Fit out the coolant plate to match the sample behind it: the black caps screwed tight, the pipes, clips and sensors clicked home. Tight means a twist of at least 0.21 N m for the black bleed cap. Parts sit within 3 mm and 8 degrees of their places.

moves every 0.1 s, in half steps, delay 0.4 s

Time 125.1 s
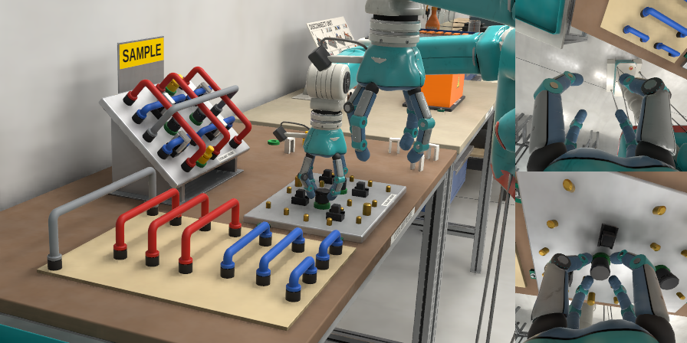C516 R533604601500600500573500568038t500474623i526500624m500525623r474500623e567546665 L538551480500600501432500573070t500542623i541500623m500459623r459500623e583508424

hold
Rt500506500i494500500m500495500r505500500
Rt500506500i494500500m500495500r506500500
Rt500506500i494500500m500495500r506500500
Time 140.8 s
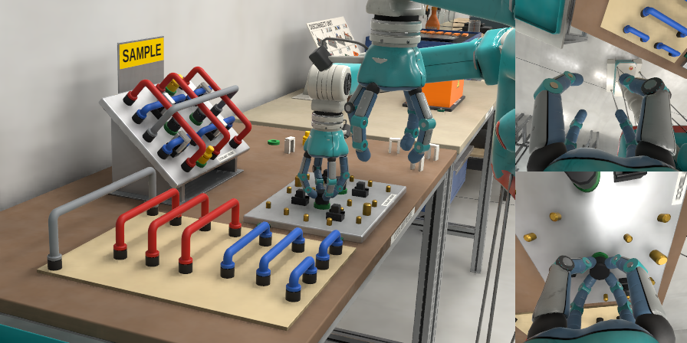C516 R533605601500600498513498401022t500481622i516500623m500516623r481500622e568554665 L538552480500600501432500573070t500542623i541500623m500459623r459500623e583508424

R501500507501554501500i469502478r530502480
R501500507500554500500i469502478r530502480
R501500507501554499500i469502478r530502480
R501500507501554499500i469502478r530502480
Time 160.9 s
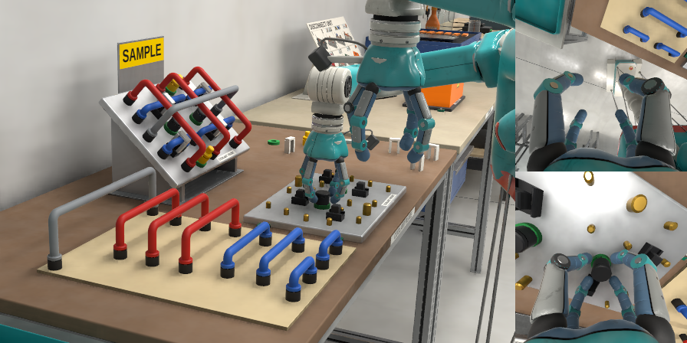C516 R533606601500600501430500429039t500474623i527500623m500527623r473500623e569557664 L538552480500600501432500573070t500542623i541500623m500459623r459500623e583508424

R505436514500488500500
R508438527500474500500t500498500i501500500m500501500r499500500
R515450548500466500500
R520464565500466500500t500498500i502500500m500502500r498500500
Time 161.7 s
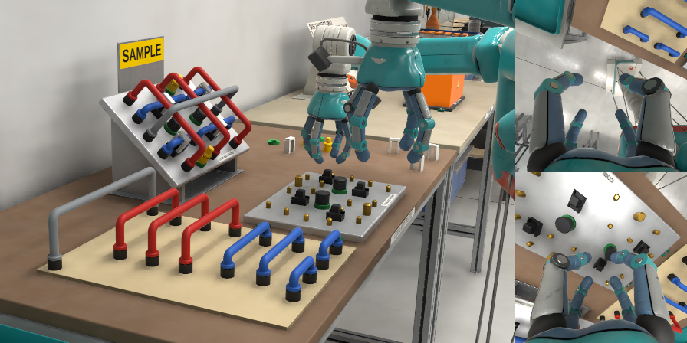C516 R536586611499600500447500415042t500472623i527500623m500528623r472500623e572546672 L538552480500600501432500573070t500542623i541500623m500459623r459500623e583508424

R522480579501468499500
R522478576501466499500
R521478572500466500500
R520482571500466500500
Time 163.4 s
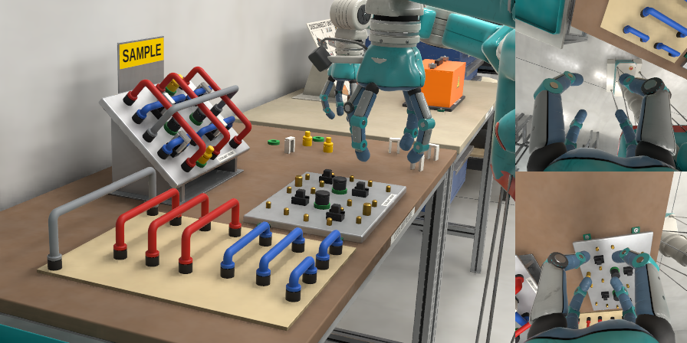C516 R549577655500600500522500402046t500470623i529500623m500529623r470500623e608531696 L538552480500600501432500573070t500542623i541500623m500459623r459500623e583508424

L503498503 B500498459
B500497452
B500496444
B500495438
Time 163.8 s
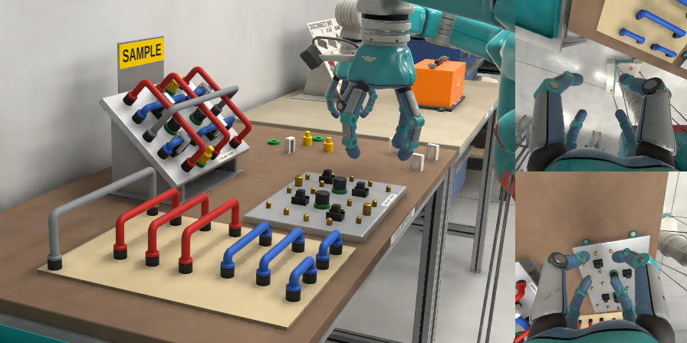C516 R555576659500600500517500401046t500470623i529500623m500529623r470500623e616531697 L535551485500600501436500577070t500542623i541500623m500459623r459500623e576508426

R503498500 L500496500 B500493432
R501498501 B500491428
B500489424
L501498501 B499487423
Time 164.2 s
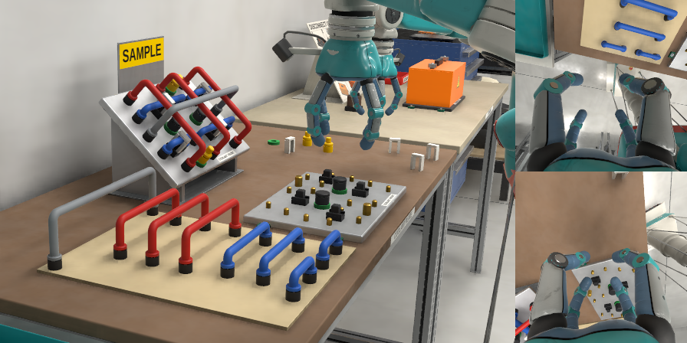C516 R570577668500600500503500400046t500470623i529500623m500529623r470500623e632531698 L526552499500600501447500585070t500542623i541500623m500459623r459500623e562508433

B499484424
B499481422
R501498501 B499479421
B500476421
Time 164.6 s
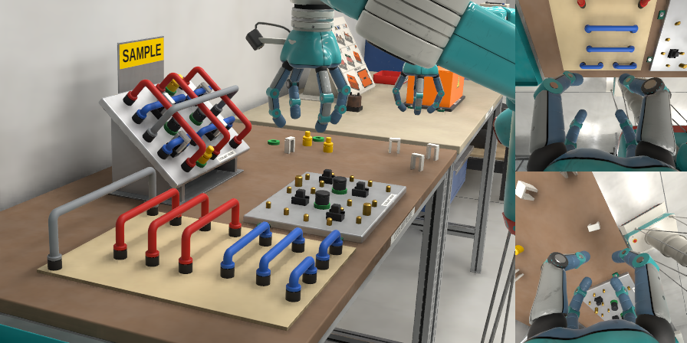C516 R596577679500600500481500402046t500470623i529500623m500529623r470500623e663531694 L516552524500600500467500594070t500542623i541500623m500459623r459500623e537508451

B501474423
L501496501 B502471428
B503469431
B504467434
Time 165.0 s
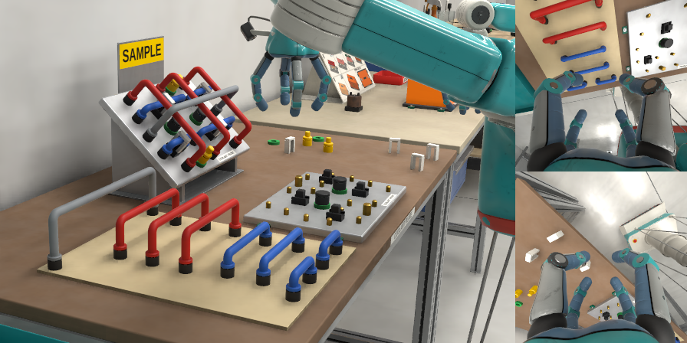C516 R630576684500600500456500410046t500470623i529500623m500529623r470500623e702531678 L512552555501600500493500600070t500542623i541500623m500459623r459500623e511508483

B505465448
L500498500 B505463460
B505462467
R500496500 L500498497 B504460474
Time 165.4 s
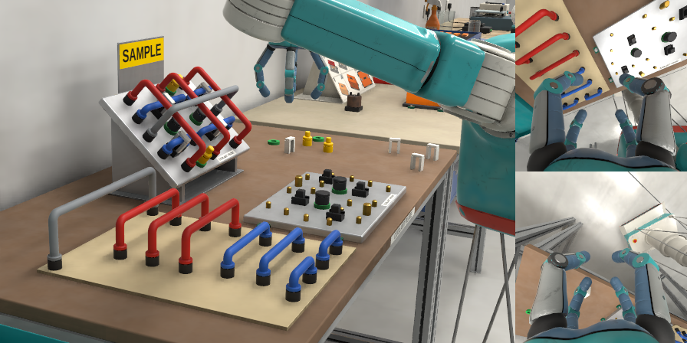C516 R659576681500600500437500422046t500470623i529500623m500529623r470500623e728531660 L515551582501600500516500599070t500542623i541500623m500459623r459500623e498508512

B503459484
B503458488
R500494494 L502494493 B503458491
B508457501
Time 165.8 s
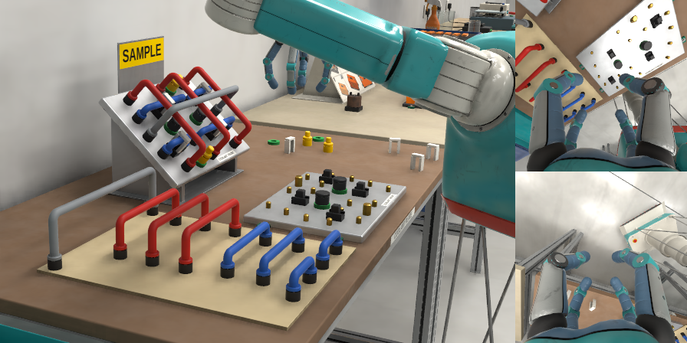C516 R674577678500600500428500431046t500470623i529500623m500529623r470500623e739531648 L518552597501600500528500596070t500542623i541500623m500459623r459500623e492508530

L499498499 B520457505
B536457514
R494502508 B547459520
B551460522
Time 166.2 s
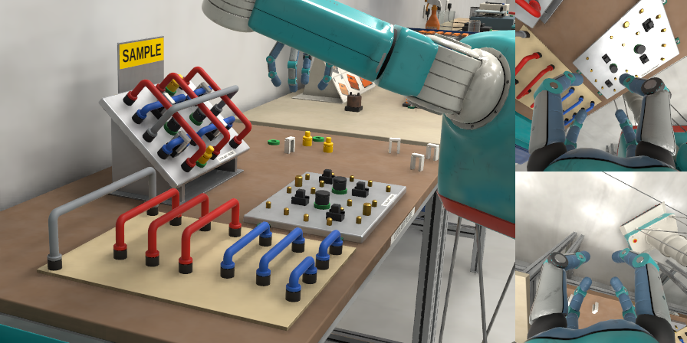C516 R677576676500600500425500434046t500470623i529500623m500529623r470500623e741531645 L519551602500600500531500595070t500542623i541500623m500458623r459500623e491508535

B549461522
R503494495 B542461523
B529461524
hold
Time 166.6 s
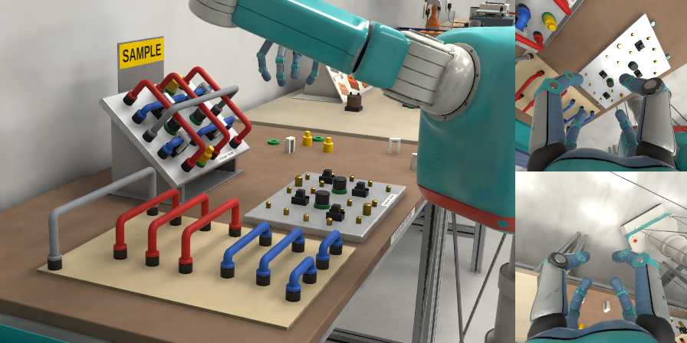C516 R672577693500600500424500435046t500470623i529500623m500529623r470500623e736531659 L512552622501600500534500594070t500542623i541500623m500459623r459500623e483508556

B505461529
R501494492 L501494489 B502463526
L501498499 B501464522
B501464532
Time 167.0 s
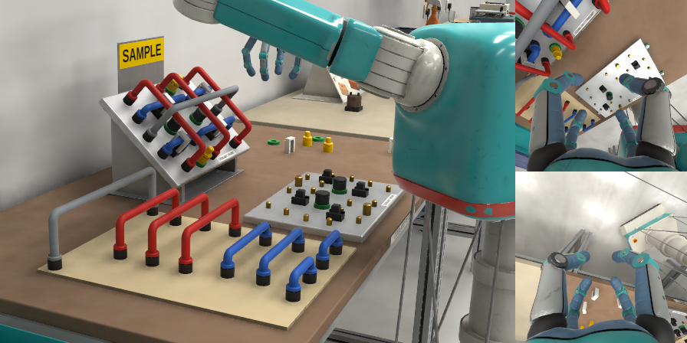C516 R665577705500600499425500434046t500470623i529500623m500529623r470500623e729531672 L507552631501600499532500595070t500542623i541500623m500459623r459500623e478508564

B501466537
B500467542
B500468550
B501470554
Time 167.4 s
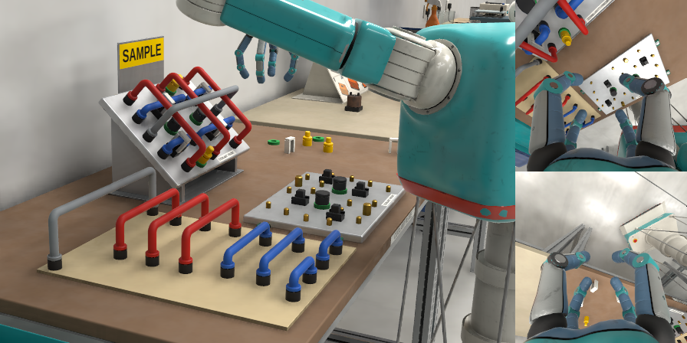C516 R655577708500600500430500428046t500470623i529500623m500529623r470500623e723531679 L504552621501600500524500597070t500542623i541500623m500458623r459500623e480508555

R499496499 L499498499 B501472560
B501473571
R499496499 B501475575
L500496497 B501478574
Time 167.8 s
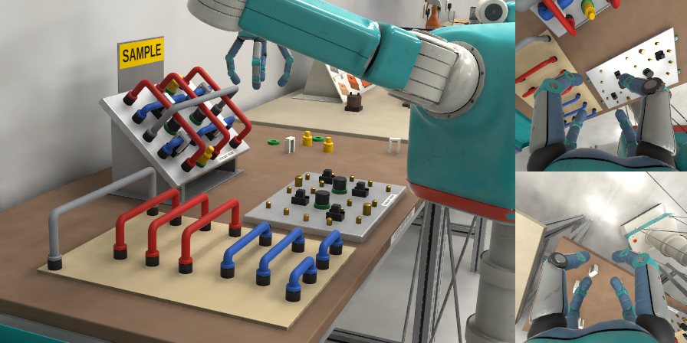C516 R635577711500600500443500418046t500470623i529500623m500529623r470500623e705531696 L500552601501600500508500600070t500542623i541500623m500458623r459500623e488508530

R500498500500498500500 L501496499 B502480578
B503482580
B503484584
B504486585
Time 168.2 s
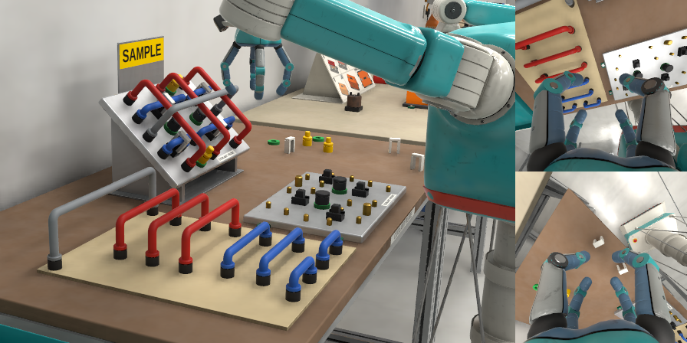C516 R611576712500600500460500408046t500470623i529500623m500529623r470500623e686532708 L499552577500600500489500599070t500542623i541500623m500458623r459500623e499509509

B504488581
B503490579
R500498500 B503493575
B503495568
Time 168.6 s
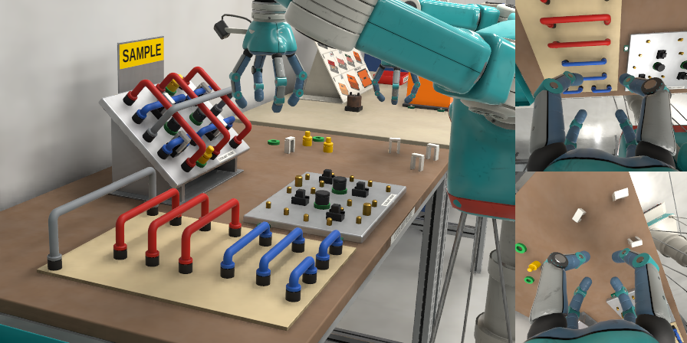C516 R578577705500600500486500401046t500470623i529500623m500529623r470500623e648532723 L505552547500600500463500593070t500542623i541500623m500458623r459500623e526508478

B502497563
B501499557
B501500548
R503496500 L500496500 B501502539
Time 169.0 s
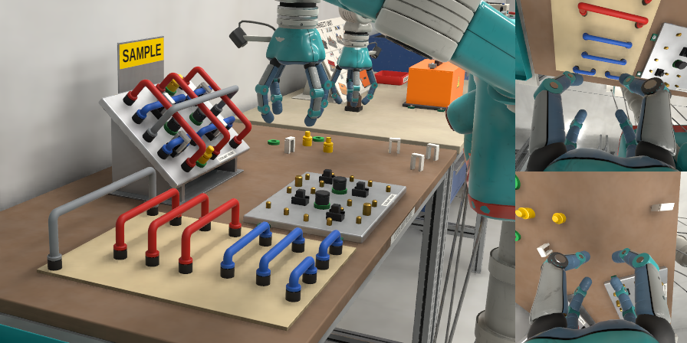C516 R552577695500600500507500400046t500470623i529500623m500529623r470500623e617532726 L515552524500600501445500583070t500542623i541500623m500458623r459500623e549508461

B501504531
B501505523
L501498501 B501505514
R504496502499502501500 L503496503
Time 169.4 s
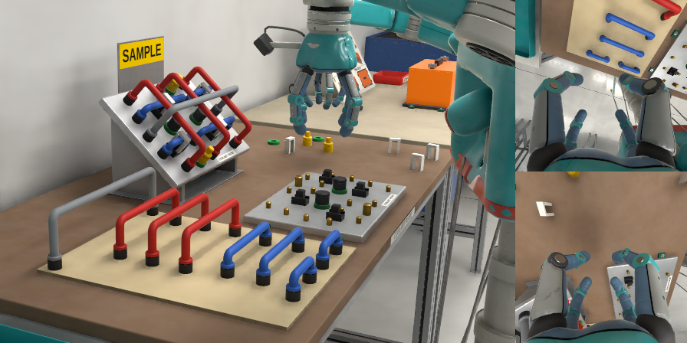C516 R536577684500600500521500402046t500470623i529500623m500529623r470500623e596532725 L523552510500600501433500574070t500542623i541500623m500458623r459500623e567508453

L503496503
R504498502
hold
hold
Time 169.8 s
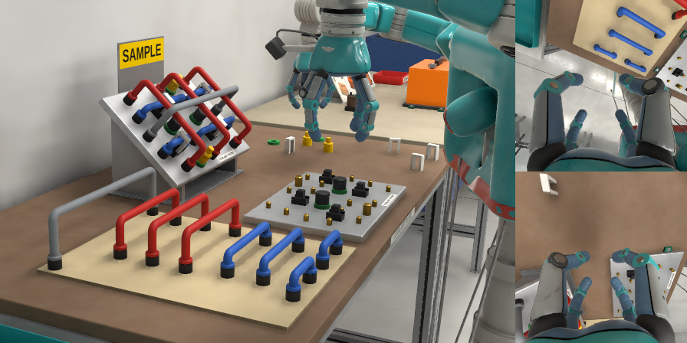C516 R531577681500600500525500403046t500470623i529500623m500529623r470500623e589531724 L526552506500600501430500571070t500542623i541500623m500458623r459500623e572508451

hold
hold
hold
hold
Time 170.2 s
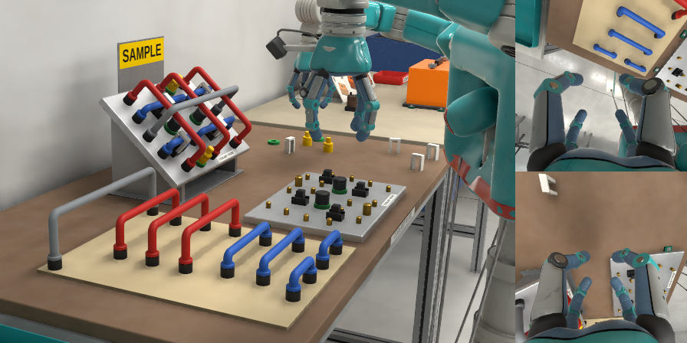C516 R532577681500600499525500403046t500470623i529500623m500529623r470500623e590531724 L526552506500600501430500571070t500542623i541500623m500458623r459500623e572508451

R495502515 B500500500
R489506533
R489508547
R485510556 L500498500
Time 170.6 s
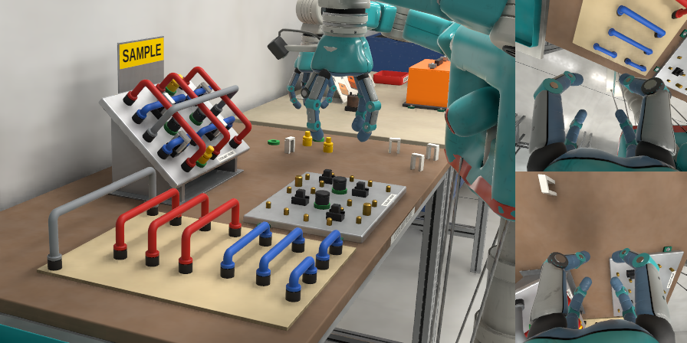C516 R532577681500600499525500403046t500470623i529500623m500529623r470500623e590531724 L527552506500600501430500571070t500542623i541500623m500458623r459500623e572508451

R482510561
R482510567500502500500
R483512571
R483516574
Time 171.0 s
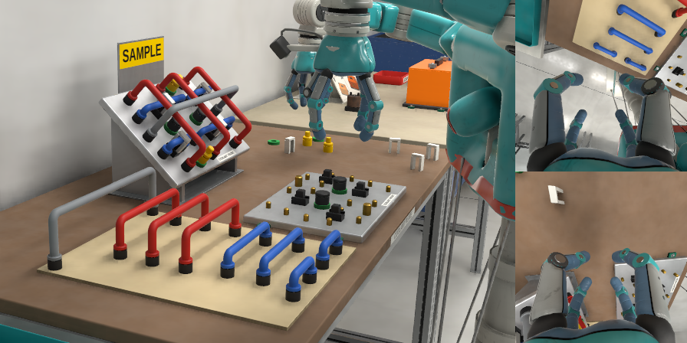C516 R529579690500600499525499403046t500470623i529500623m500529623r470500623e593531725 L527552506500600501430500571070t500542623i541500623m500458623r459500623e573509451

R482516577
R481516581
R478518581
R476520582
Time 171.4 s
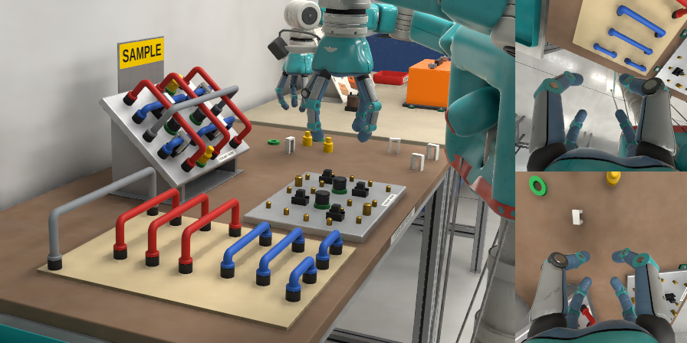C516 R526582703500600499524499403046t500470623i529500623m500529623r470500623e595531725 L527552506500600501430500571070t500542623i541500623m500458623r459500623e572509451

R475520583
R475520581
R477528574503502500500
R480536565
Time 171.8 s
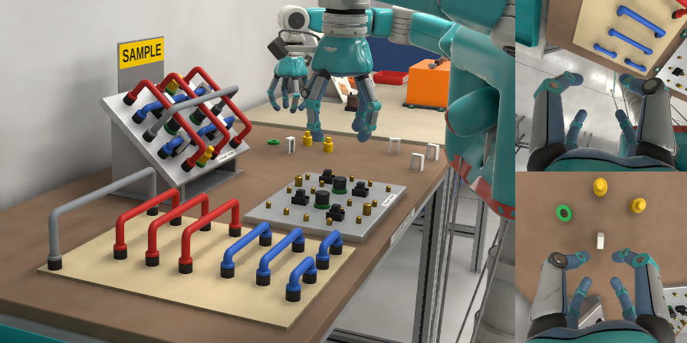C516 R521587720500600499524499403046t500470623i529500623m500529623r470500623e594533725 L527552506500600501430500571070t500542623i541500623m500458623r459500623e572509451

R486548547
R492556531
R498558515
R500554506
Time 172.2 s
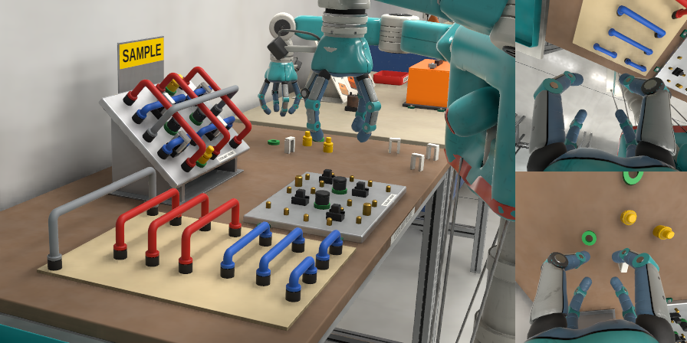C516 R516594739501600499523499403046t500470623i529500623m500529623r470500623e586540723 L526552506500600501430500571070t500542623i541500623m500458623r459500623e572509451

R500546503
R500536503
R500518500
R501504499
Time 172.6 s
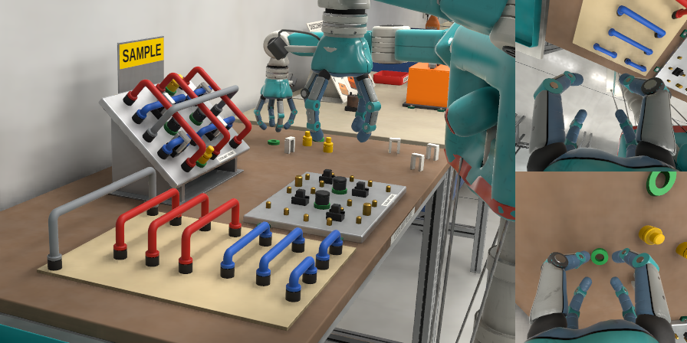C516 R515607743500600500523500403046t500470623i529500623m500529623r470500623e583547721 L526552506500600501430500571070t500542623i541500623m500458623r459500623e572509451

hold
R501496501
hold
hold
